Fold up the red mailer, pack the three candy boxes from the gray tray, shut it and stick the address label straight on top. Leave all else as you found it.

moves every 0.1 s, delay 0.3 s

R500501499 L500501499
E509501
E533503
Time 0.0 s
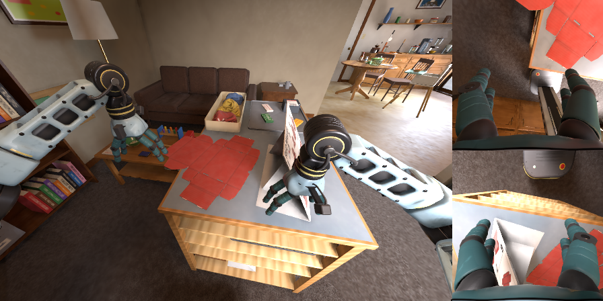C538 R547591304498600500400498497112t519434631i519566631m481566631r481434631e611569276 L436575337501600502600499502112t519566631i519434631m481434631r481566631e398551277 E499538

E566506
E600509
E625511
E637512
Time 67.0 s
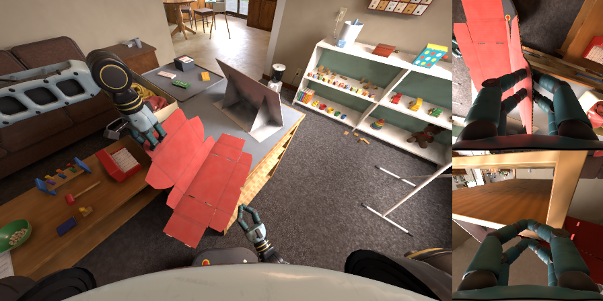C553 R520661295451483586413501451000t519495630i519504631m481506631r481497631e579612214 L445589323501600497410502543000t519505630i519493630m481494630r481506630e391535270 E497553

L514501525503521503500
L515501524504521503500
L517501523504521503500
L518501521504521503500e521496514
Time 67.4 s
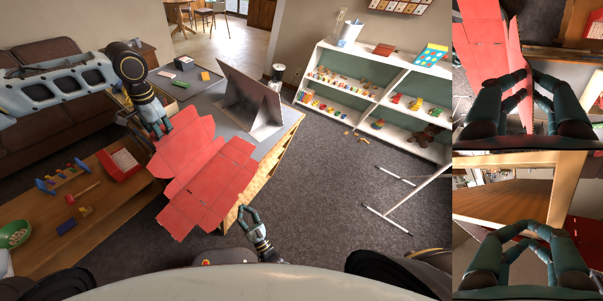C553 R520661295451483586413501451000t519495630i519504631m481506631r481497631e579612213 L448589333497600500423498563000t519506630i519493630m481494630r481507630e398534277 E497553

L518501520504521502500
L518501520504520502500
L519501522504519502500
L521501523504518502500
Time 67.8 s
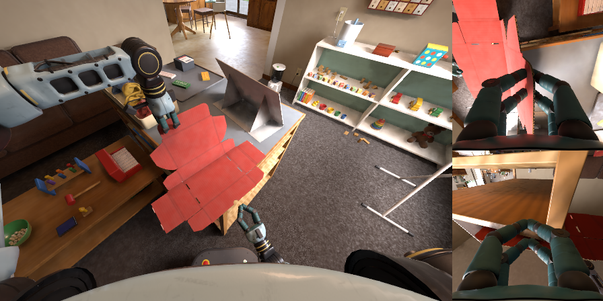C553 R520661295451483586413501451000t519495630i519504631m481506631r481497631e579612213 L453589341495600503440494580000t519506630i519493630m481494630r481507630e405534283 E497553

L523501525504517501500
L524501526504516501500
L525502525504515501500
L526502525504515501500
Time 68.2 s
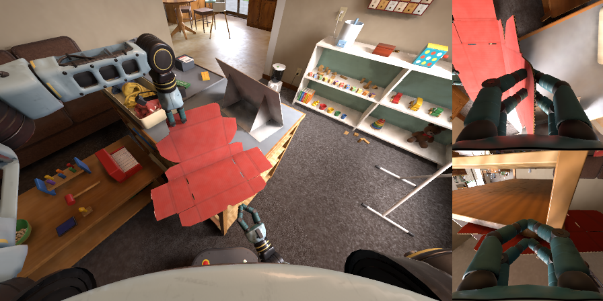C553 R520661295451483586413501451000t519495630i519504631m481506631r481497631e579611213 L459589349494600508460491591000t519506630i519493630m481494630r481507630e412534287 E497553

L525501523504514501500
L524501520504513500500i500532478m500530480r500467476
L520501516504510500500e524499506
L516501513504508500500
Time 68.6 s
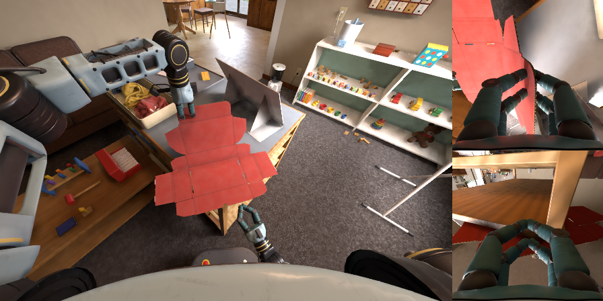C553 R520661294451483586413501451000t519495630i519504631m481506631r481497631e579611213 L466589358495599511477488597000t519506630i519493630m481494630r481507631e422535292 E497553

L511501509503506500500
L508501506
L504501503502502500500
L502501501
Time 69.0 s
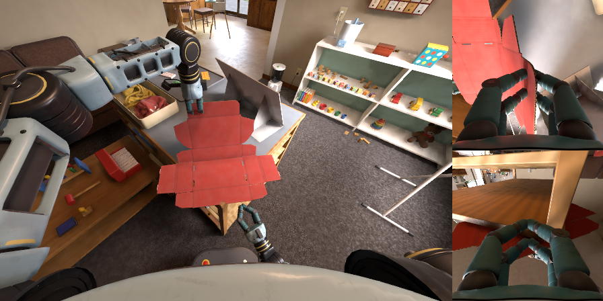C553 R520661294451483586413501451000t519495630i519504631m481506631r481497631e579611213 L473589365497599515490485598000t519506631i519493630m481494630r481507631e431536295 E497553

hold
hold
Lt500482489i500525485m500523486r500473482
Lt500494497i500509496m500508496r500490495
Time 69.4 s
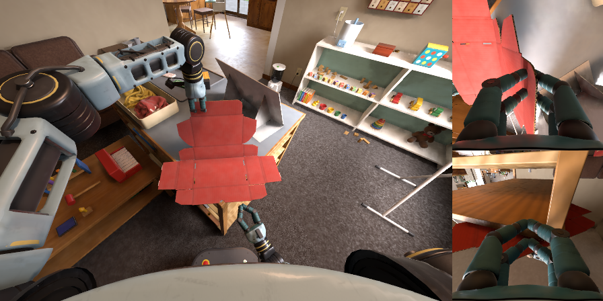C553 R520661294451483586413501451000t519495630i519504631m481506631r481497631e579612213 L475589367497599516494484598000t519506631i519493630m481494630r481507631e433536295 E497553

Lt500501500i500499500m500499500r500501500
Lt500503500i500497500m500497500r500503500
Lt500504499i500495500m500495500r500504499
Lt500517499i500481501m500481501r500516499
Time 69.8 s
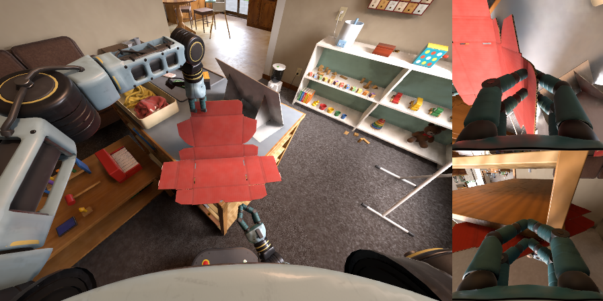C553 R520661294451483586413501451000t519495630i519504631m481506631r481497631e579612213 L475589367497599516494483598000t519508631i519493630m481494630r481508631e433536295 E497553

Lt500525499i500473501m500473501r500523499
Lt500518500i500481501m500481501r500517500
Lt500507500i500491500
hold
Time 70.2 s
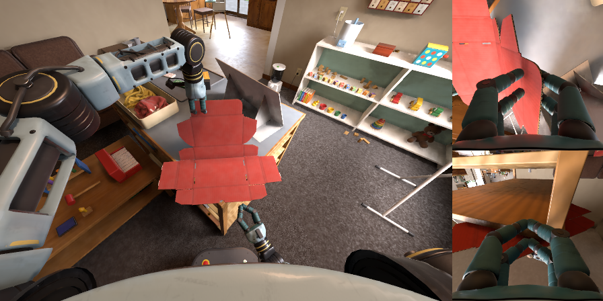C553 R520661294451483586413501451000t519495630i519504631m481506631r481497631e579612213 L475589367497599517494483598021t519519631i519482631m481483630r481518631e433536295 E497553

L499499499
L499494501
L499487503
L500483504
L500481505
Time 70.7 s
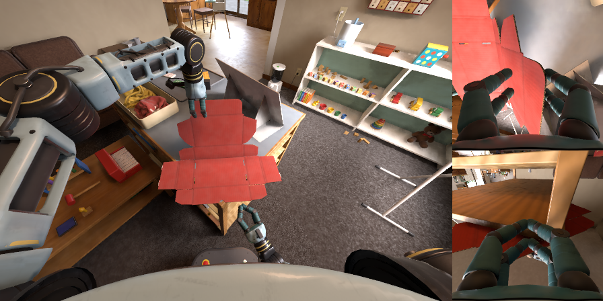C553 R520661294451483586413501451000t519495630i519504631m481506631r481497631e579611213 L475589367497599517494483598047t519532631i519469631m481469631r481531631e433536295 E497553

L500481505
L499480504
L499480504
L499481504
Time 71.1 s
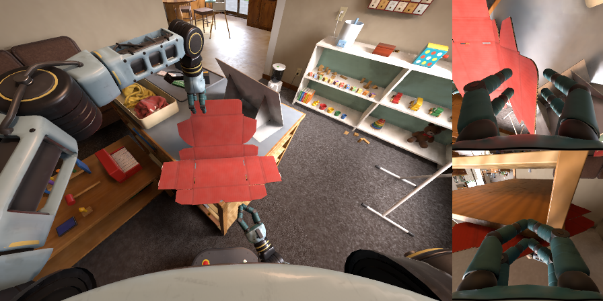C553 R520661294451483586413501451000t519495630i519504631m481506631r481497631e579611213 L475584368497599517493483598046t519531631i519469631m481469631r481531631e435535295 E497553

L499487503
L500493501
L500498499
hold
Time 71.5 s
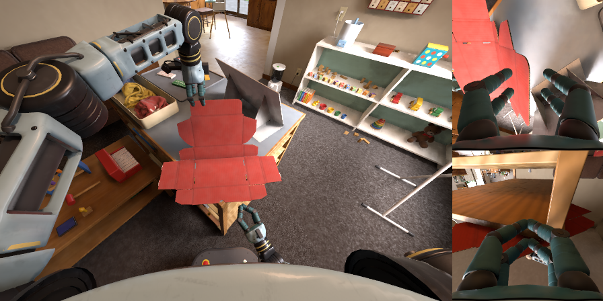C553 R520661294451483586413501451000t519495630i519504631m481506631r481497631e579611213 L475577370497599517493483598046t519531631i519469631m481469631r481531631e439533295 E497553

hold
hold
hold
L499501498
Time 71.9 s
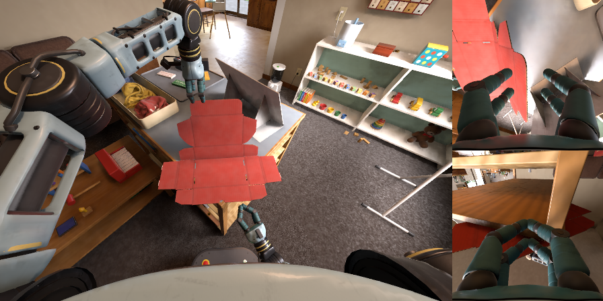C553 R520661294451483586413501451000t519495630i519504631m481506631r481497631e579611213 L475575371497599517494483598046t519531631i519469631m481469631r481531631e441532295 E497553

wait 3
L500500487499500500500t500496500i500505500m500505500r500495500
L502501473498500500500
L503501456496500500500t500495500i500505500e462489493
L504503445495500500500t500496500i500505500m500505500r500495500
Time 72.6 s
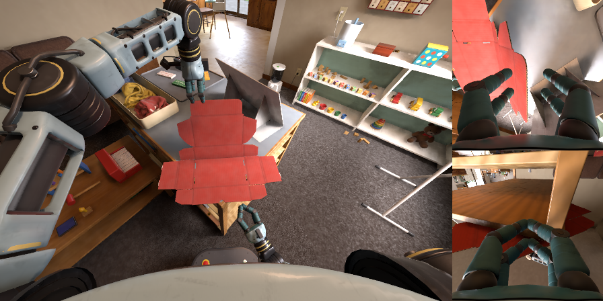C553 R520661294451483586413501451000t519495630i519504631m481506631r481497631e579611213 L475575371497599517493483598046t519531631i519469631m481469631r481531631e440532295 E497553

R500501499 L505504444494500499500t500496500i500505500m500505500r500495500
L506507449494499499500t500496500i500505500m500505500r500495500
L506515458494499499500t500496500i500505500m500505500r500495500e482501494
L506526465494500500500t500496500i500505500m500505500r500496500
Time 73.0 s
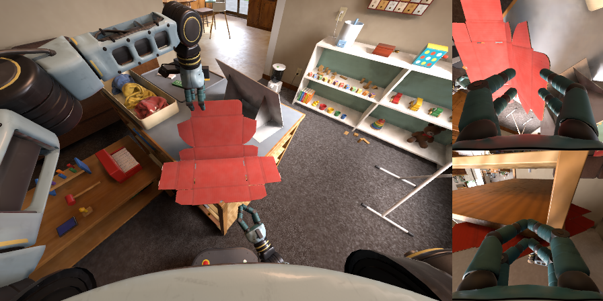C553 R520662294451483586413501451000t519495630i519504631m481506631r481497631e579612214 L476577357497599514493486599035t519526631i519475631m481475631r481525631e430531293 E497553

L505542471494500500500t500496500i500505500m500505500r500496500
L505555475495500500500t500496500i500505500m500505500r500496500
L504565479495499500500t500496500i500505500m500504500r500496500e495524504
L504570483496500499500t500496500i500505500m500504500r500496500
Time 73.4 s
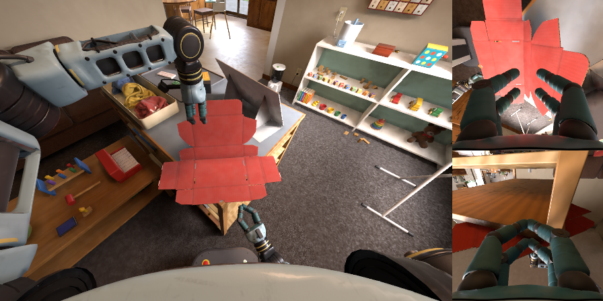C553 R520661295451483586413501451000t519495630i519504631m481506631r481497631e579612214 L479581344498600508493491599024t519521631i519480631m481480631r481520631e422530291 E497553

L504568488496500499500t500496500i500505500m500504500r500496500
L502565493t500496500i500505500m500504500r500496500e503527504
L501561496t500496500i500505500m500504500r500496500
L500560498t500496500i500505500m500504500r500496500
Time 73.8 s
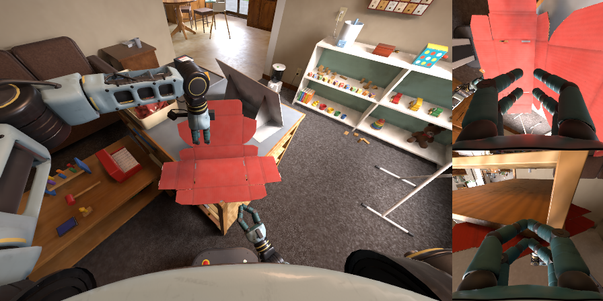C553 R520662294451483586413501451000t519495630i519504631m481506631r481497631e579612214 L480603337498600503492497600013t519516631i519486631m481485631r481516631e420538292 E497553

L500560499t500496500i500505500m500504500r500496500
L501559500t500496500i500505500m500504500r500496500e511526503
L501551501t500496500m500505500r500501500
L501540501t500496500
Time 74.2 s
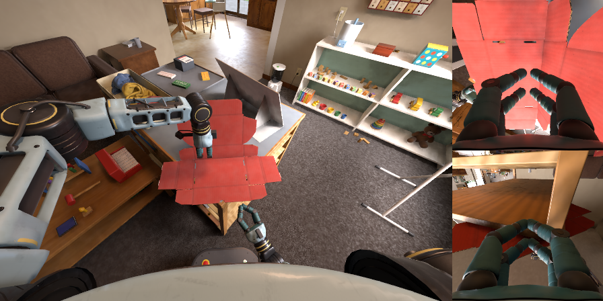C553 R520661294451483586413501451000t519495630i519504631m481506631r481497631e579612213 L481623336498600501492499600003t519511631i519492631m481490631r481511631e421547293 E497553

L500527500t500498499i500504498m500503499r500497499
L500518499t500491495i500516492m500513493r500483493
L500512499t500483490i500528482m500525484r500472484
L500509499t500477486i500535474m500532476r500466477
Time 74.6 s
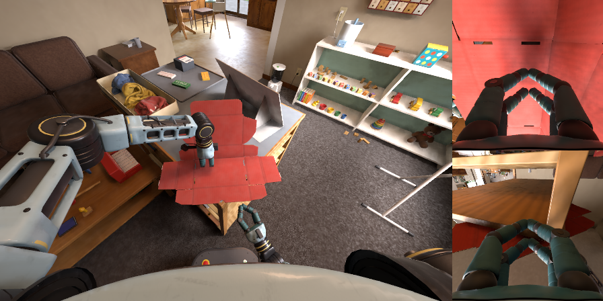C553 R520661294451483586413501451000t519495630i519504631m481506631r481497631e579612213 L481639336498600501492499600000t519507631i519494632m481495631r481511631e425556294 E497553

L500507500500500500500r500467477
hold
hold
Lr500468477
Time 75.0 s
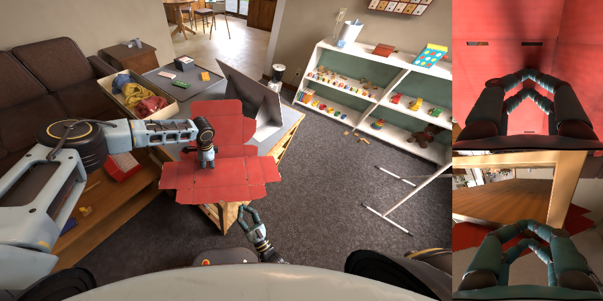C553 R520661295451483586413501451000t519495630i519504631m481506631r481497631e579612214 L481642337498600501492498600000t519506630i519497630m481496630r481506630e426558295 E497553

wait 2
Re506501507
Re515501517
R499504500e522501527
Re524500534
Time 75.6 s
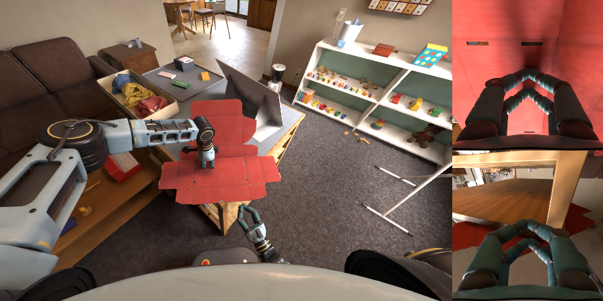C553 R520661295451483586413501451000t519495630i519504631m481506631r481497631e579612214 L481642337498600501492499600000t519506630i519497630m481496630r481506630e426558295 E497553

R500504500500500500500e523500538
Re520499540
Re516498541
Re512498542
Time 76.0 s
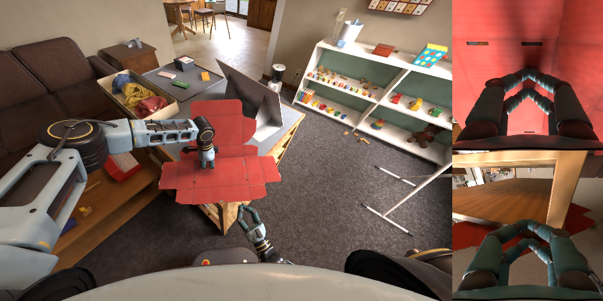C553 R519661295451482586413501451000t519495630i519504631m481506631r481497631e585612221 L481642337498600501492499600000t519506630i519497630m481496630r481506630e426559295 E497553

Re508497543
Re504496543
Re499496543
Re495495543
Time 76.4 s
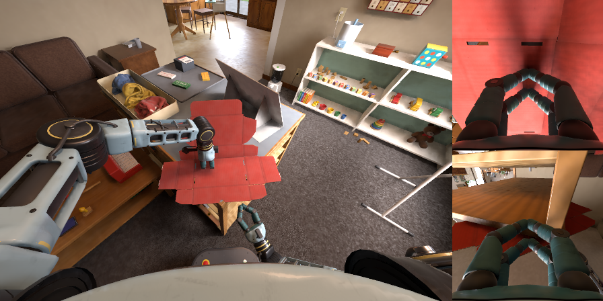C553 R519660295452482586413501451000t519495630i519504631m481506631r481497631e590611234 L481642337498600501492499600000t519506630i519497630m481496630r481506630e426558295 E497553

R500505500e492495540 L499507500
hold
hold
hold
